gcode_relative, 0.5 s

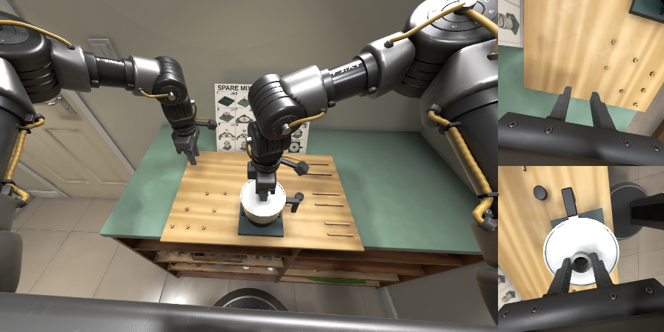R 418 -23 170, 1 -1 -100, -100 -1 -1, 33. L 564 224 145, 0 0 -100, -100 -1 0, 34. Base. Camera 125 4 622, 65 3 -76, 5 -100 0

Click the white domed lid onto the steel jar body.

T1 G91 G1 X0.1 Y0.1 Z7.0 A0.0 B0.2 C-0.1 S0.0
